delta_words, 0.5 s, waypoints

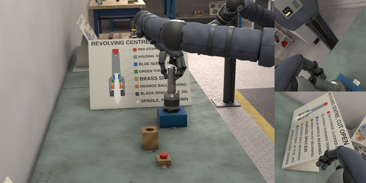R 278 391 1724, 0 100 0, -92 0 38, 47, tips 15 16 124, 24 78 126, 6 78 125, -10 40 66, -21 39 59. L 113 425 1495, 0 100 0, -95 0 31, 21, tips 16 -29 124, 24 -64 125, 7 -66 125, -10 -43 56, -22 -42 51. Base. Camera 609, -1 31 95, 100 3 0

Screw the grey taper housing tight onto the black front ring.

R away 1 ccw 1 close 1t500501500i500500500m500500500r500501499l500500500 L right 1 up 1 away 1 ccw 18 open 5t500504500i500496500m500497500r501501500l500500500
